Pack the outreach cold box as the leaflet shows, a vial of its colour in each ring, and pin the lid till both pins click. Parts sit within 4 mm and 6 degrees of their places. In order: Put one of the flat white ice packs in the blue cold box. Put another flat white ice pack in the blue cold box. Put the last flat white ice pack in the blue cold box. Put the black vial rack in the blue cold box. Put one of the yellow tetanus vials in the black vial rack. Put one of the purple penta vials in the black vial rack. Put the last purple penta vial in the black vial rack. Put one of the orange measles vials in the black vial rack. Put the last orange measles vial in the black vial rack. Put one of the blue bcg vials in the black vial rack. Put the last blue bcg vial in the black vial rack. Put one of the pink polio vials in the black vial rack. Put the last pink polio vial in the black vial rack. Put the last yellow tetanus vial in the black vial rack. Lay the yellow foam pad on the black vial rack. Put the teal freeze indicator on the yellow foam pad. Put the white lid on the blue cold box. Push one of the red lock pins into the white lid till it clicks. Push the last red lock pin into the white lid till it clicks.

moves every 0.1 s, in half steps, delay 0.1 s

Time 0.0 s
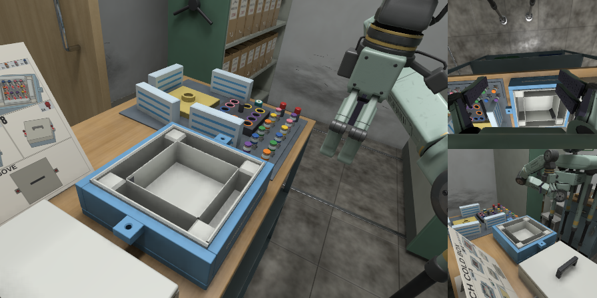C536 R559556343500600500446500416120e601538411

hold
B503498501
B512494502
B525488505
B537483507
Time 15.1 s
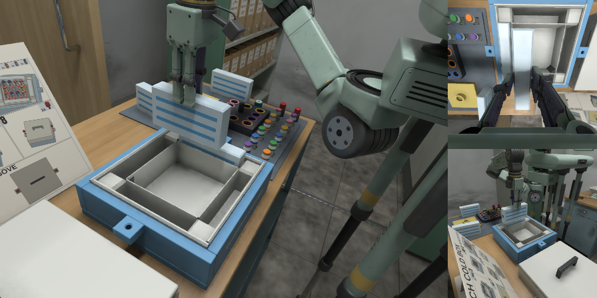C536 R492555367500600500453500412033e544520440

R466516387e403512426
R468524392499502502500e408524426
R474530406
R479532425
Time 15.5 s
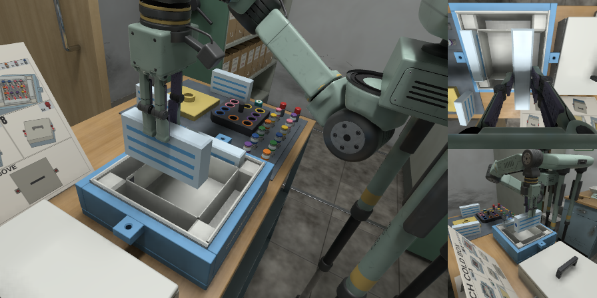C536 R485559343500600500452500412033e522523424

R487526452
R492522477
R496516493
R498508499
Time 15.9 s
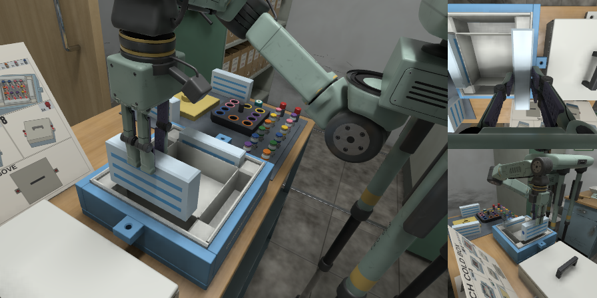C536 R482565334500600500452500412033e515524416

hold
hold
R500498500
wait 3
R502500501499500498500
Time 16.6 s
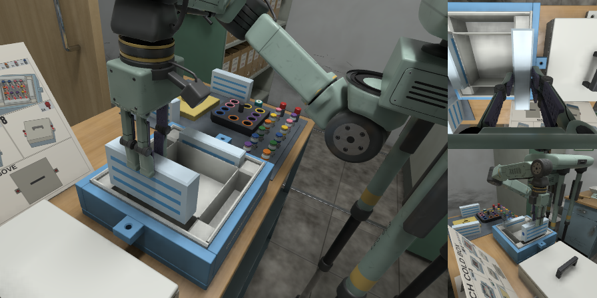C536 R482566334500600500452500412033e514525416

R502504501497498495500
R499520502496498493500
R495532503497500491500
R492526506
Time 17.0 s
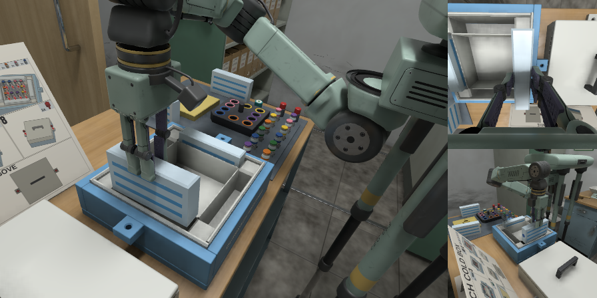C536 R482571334505600498453500412033e513529417

R492512506
R498512501501500502500
R502522499503500505500
R505536497504500507500
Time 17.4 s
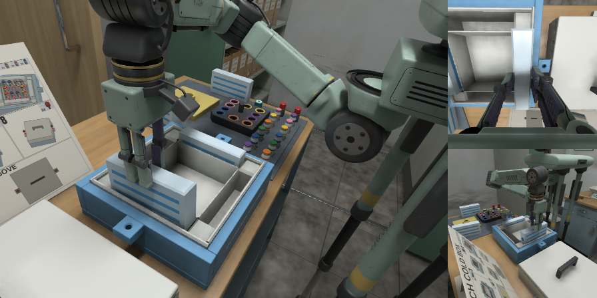C536 R481574334505600498453500412033e512530418

R507546498504500507500
R505544497503500505500
R503538497
R502522499
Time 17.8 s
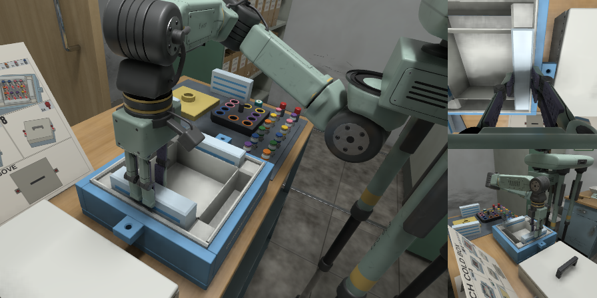C536 R482584334500600500453500412033e512532418

R502512501499500502515
R502502501499500502508
hold
hold
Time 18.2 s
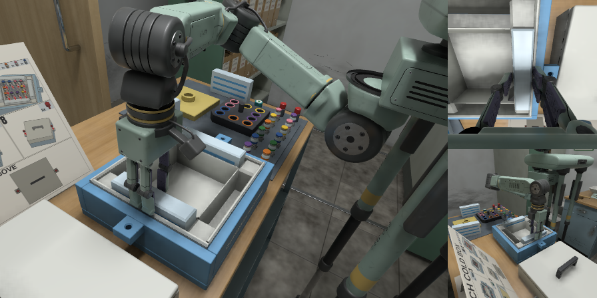C536 R482586334500600500453500412041e512534419

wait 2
R499478504
R498454512
R492440546
R485442583500502500506
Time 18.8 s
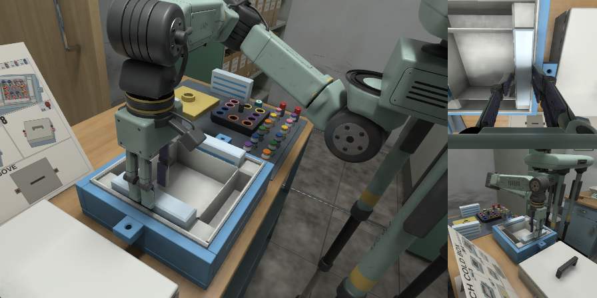C536 R482581335500600500453500412041e513532419

R479464611501504498500
R475488624501506498500
R475504628
R475508628502506501500
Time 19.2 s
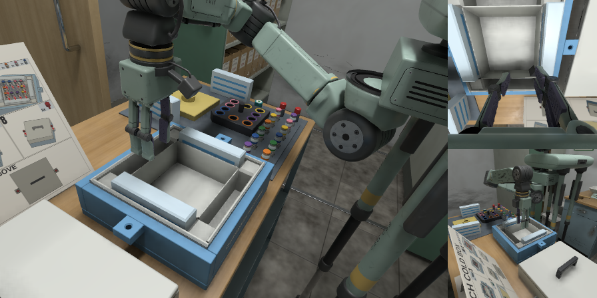C536 R478573360500600499450499413047e527534436

R476510626502506501500
R475510628502506501500e559514547
R474510626500506500500e566488537
R473510628500506500500e562490531
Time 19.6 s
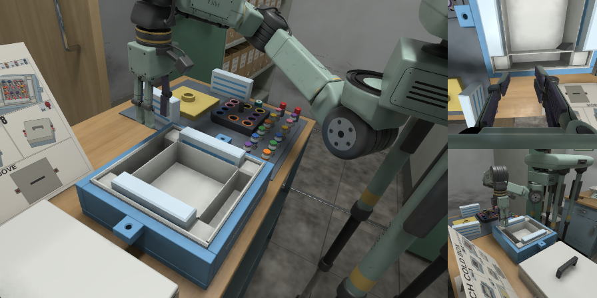C536 R473575387500600499447499415047e540537447

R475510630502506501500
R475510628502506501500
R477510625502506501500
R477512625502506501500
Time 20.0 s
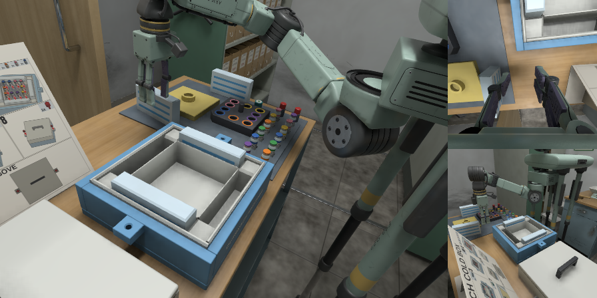C536 R468577412500600499443499418047e547539451

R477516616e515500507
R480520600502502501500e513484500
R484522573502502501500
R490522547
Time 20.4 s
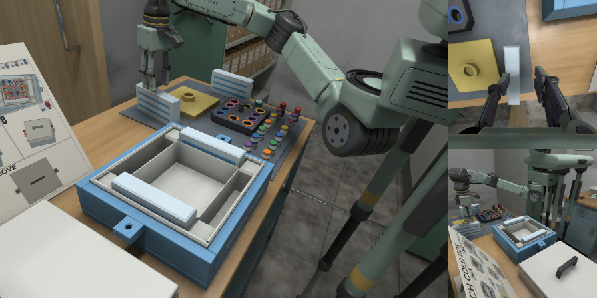C536 R464580436500600499441499419047e551539452

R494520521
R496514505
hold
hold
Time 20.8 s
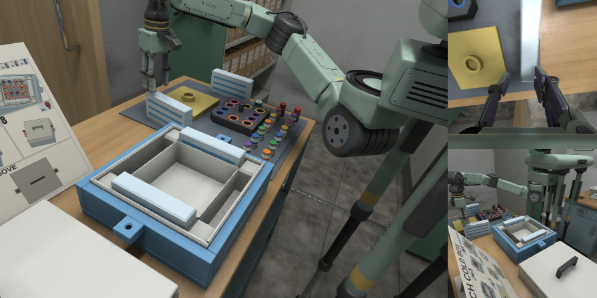C536 R463584443500600499440499420047e551541453

hold
hold
hold
R515492486
R528486469
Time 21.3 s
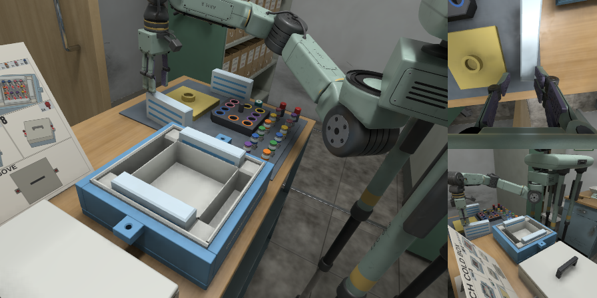C536 R463584442500600500440500420047e551541453

R540490458
R543498455
R534504462
R523506473
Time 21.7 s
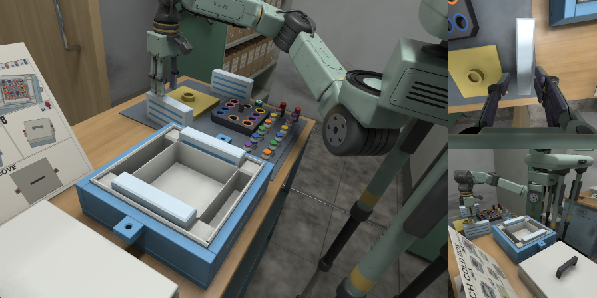C536 R471583434500600500441500420047e557539454

R510510486
R504508493
R501504498
hold
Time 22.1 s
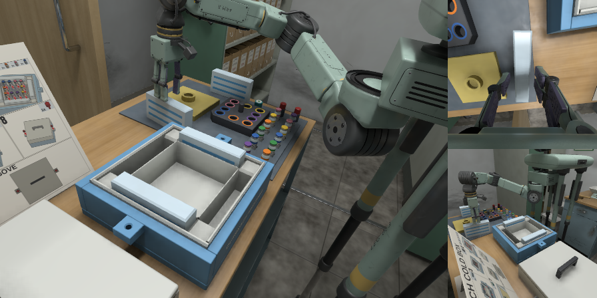C536 R473584431500600500440500420047e559540455

hold
R500508500
R500518500
R500526500
R498528499502500501479
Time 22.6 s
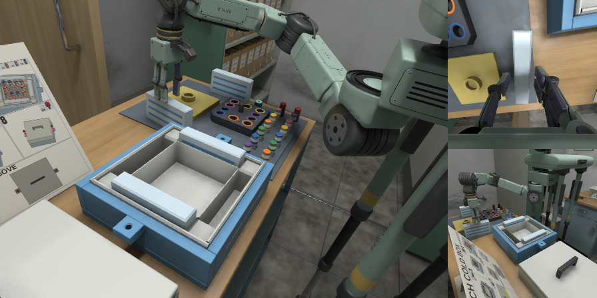C536 R473586431500600499440500420047e559541455

R498520499
R500510500
hold
R500500500
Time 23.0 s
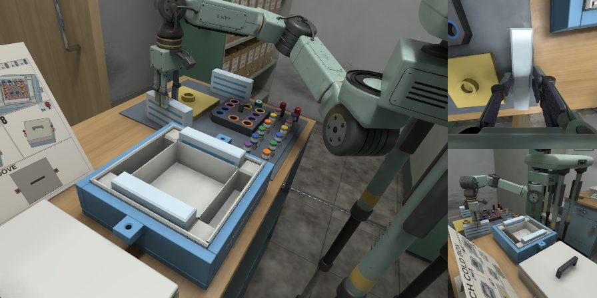C536 R473590431500600500440500420033e559543456

hold
hold
hold
R500500500500500500490
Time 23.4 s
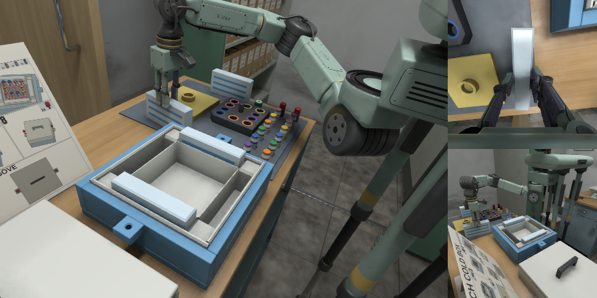C536 R473590431500600500440500420033e559542456

hold
hold
R500476500
R499446498
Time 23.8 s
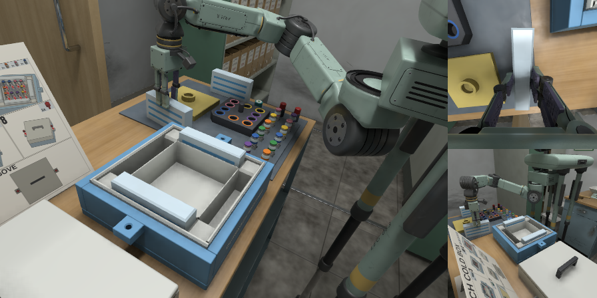C536 R473590431500600500440500420033e559542456

R500408487
R501386475500504500500
R501402444500526500500
R499430416500550500500
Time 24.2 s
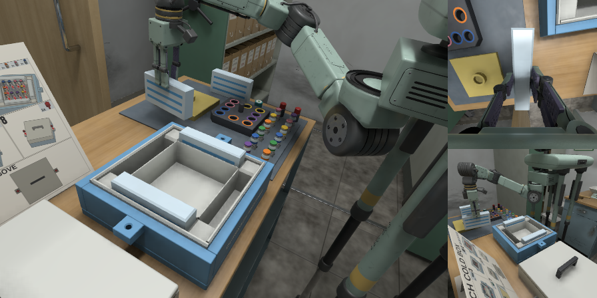C536 R473569425500600500434500425033e556531451

R499460408500560500500
R499476414500564500500e477466474
R499486420500566500500e470486480
R499492420500568500500e463502484
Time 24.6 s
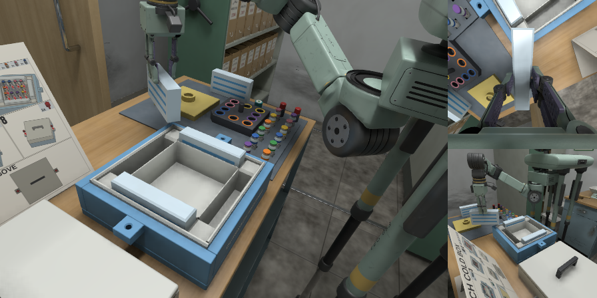C536 R473563408500600500409500458033e552524446

R499492422500566500500e466496481
R499490420498568499500e459496477
R500490418500568500500e462492474
R499494414500568500500e456496472
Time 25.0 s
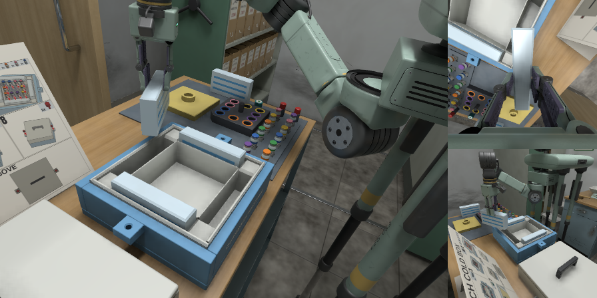C536 R472561389500600500401500513033e542523441

R498498410500560500500e449506470
R498504410499550502500e447510469
R500516433499530502500
R501522456
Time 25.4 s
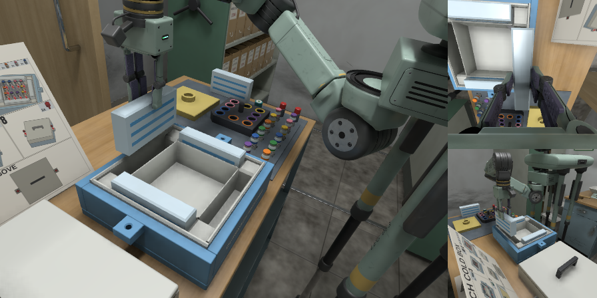C536 R472562372500600500411500546033e534524436

R500520481
R500510494
R500504500
hold
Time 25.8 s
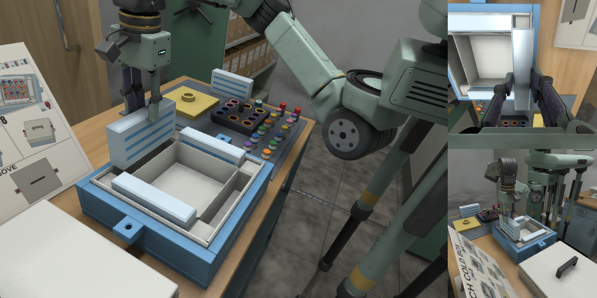C536 R472566368500600500412500547033e531524434

hold
hold
R502498501498500499500
R504504501496500501500
R503520503493500504500
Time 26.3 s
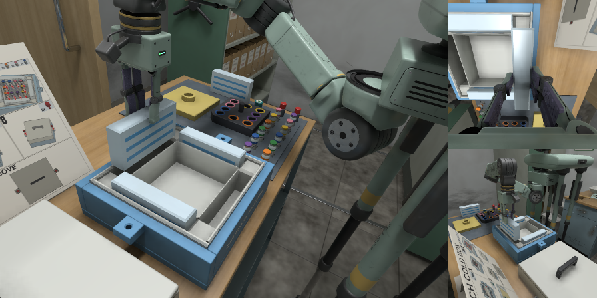C536 R472567368500600499412500547033e531525434

R505532506491500503500
R506526508493500502500
R505514510
R501512502502500499500
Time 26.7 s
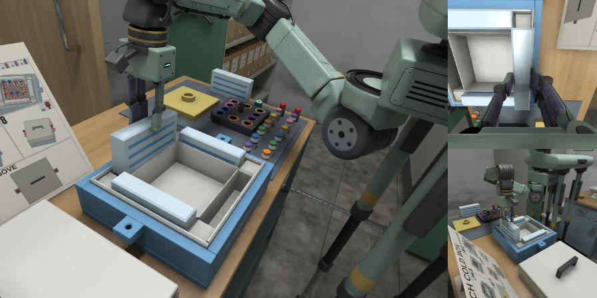C536 R473573369497600494412500547033e533529439

R499522498507500496500
R497536495507500496500
R497544495507500496500
R499544496
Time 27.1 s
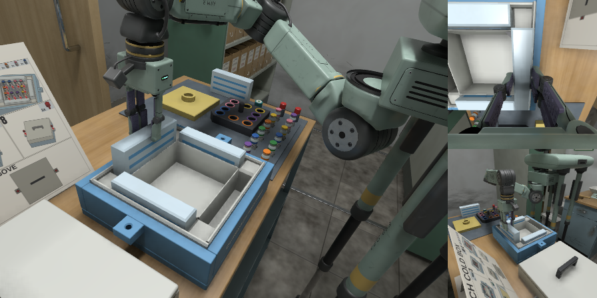C536 R472579369499600498412500547033e532530438

R499538498502500499500
R501522498
R501510498500500500514
R500502500500500500508
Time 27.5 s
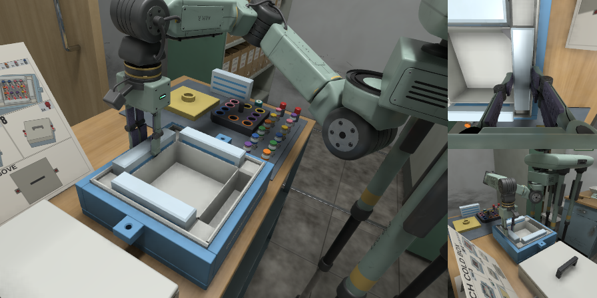C536 R472586368500600500412500547034e529533438

R500502500
hold
hold
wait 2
R502478507
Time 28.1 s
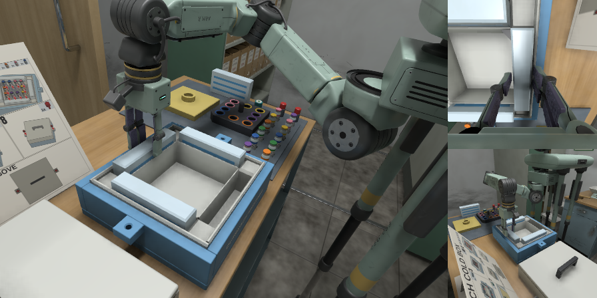C536 R472586368500600500412500547041e529533438

R507458519500502500500
R521454555500512500500
R535462592500522500506
R543478613500530500500
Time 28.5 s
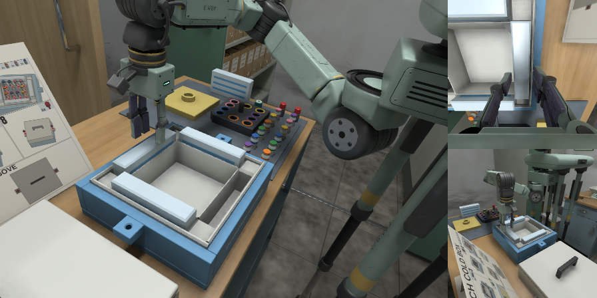C536 R475579376500600500415500552041e539530443

R547490621500538500500
R547500619501544498500
R546504623501546498500
R546504623501548498500
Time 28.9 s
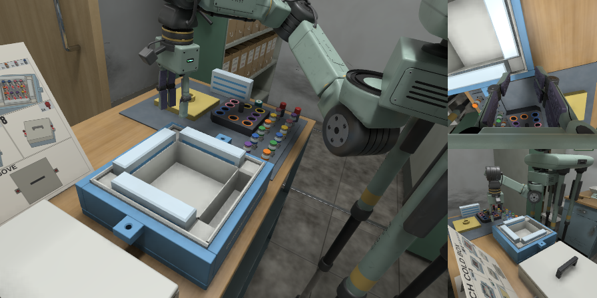C536 R485577402500600499433500575047e562531453

R546500623501552498500
R547500621502552501500
R545502618502552501500
R546504623501554498500
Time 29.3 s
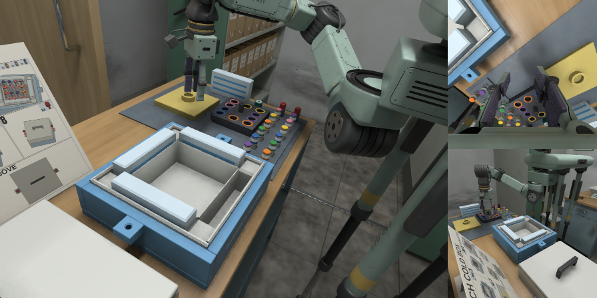C536 R494577425500600499461501592047e578533456

R544504624501552498500
R545504620502550499500
R545502618502548501500
R545502620502548501500
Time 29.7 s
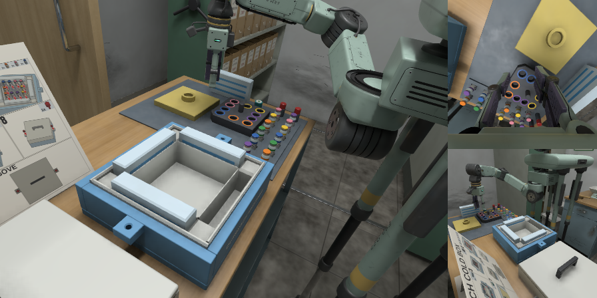C536 R504578451500600499500501600047e593534456

R544504622501546498500
R543504620501542498500
R540504617502538501500
R537510603502528501500
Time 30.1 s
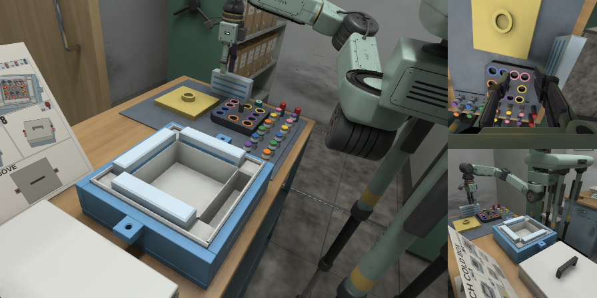C536 R515578477500600499533501594047e600535455

R531516585502518499500
R518522556
R509524532
R502520513
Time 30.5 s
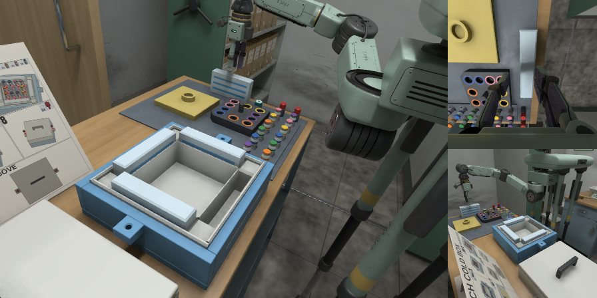C536 R522581495500600499547501588047e601537455

R499512504502500501500
R498506499
hold
hold
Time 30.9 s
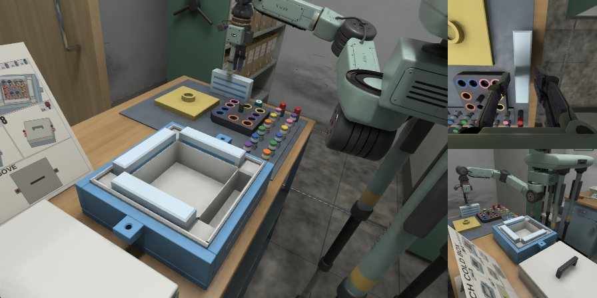C536 R522585497500600500547500588047e601539456

hold
R500508500
R502516501
R502524501
R500526500500498500479
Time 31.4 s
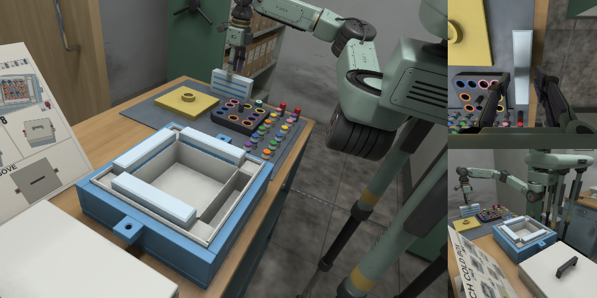C536 R522586497500600500547500588047e601540456

R498520499
R500508500
hold
hold
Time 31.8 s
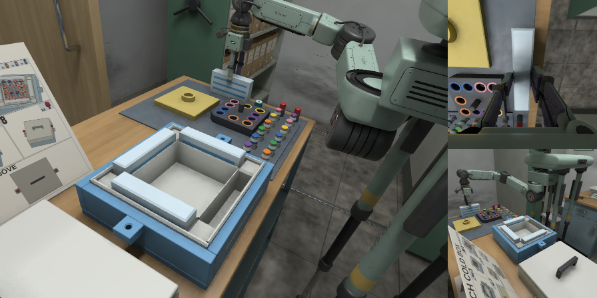C536 R522590497500600500547500589033e602542456

hold
hold
R500500500500500500490
hold
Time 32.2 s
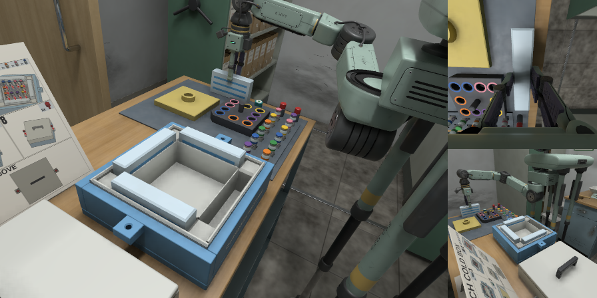C536 R522590497500600500547500588033e602542456

R500498500
hold
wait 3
R500476494
R501452484
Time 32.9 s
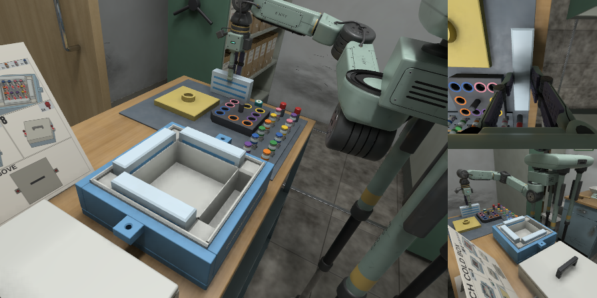C536 R522590497500600500547500588033e602542456

R500430452502492501500
R499426416500484500500
R498432391500476500500
R500448379498470499500
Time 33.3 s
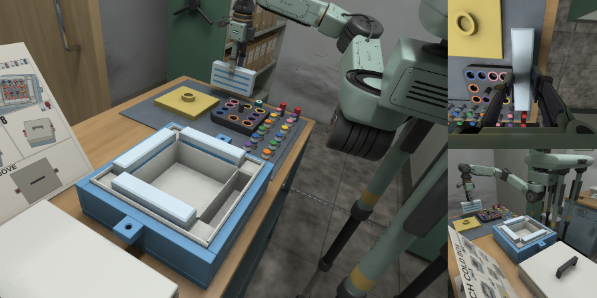C536 R522576484500600501540500592033e606533453

R499458372498464499500
R498462370498460499500
R497466372498458499500
R496470369498456499500
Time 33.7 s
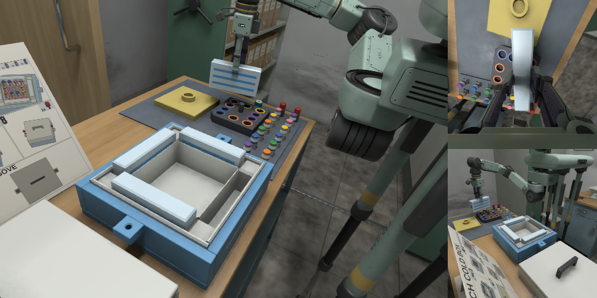C536 R521568460500600501517499599033e609530450

R495472367498454499500
R495472365498454499500
R497472367498452499500
R498476370498452499500
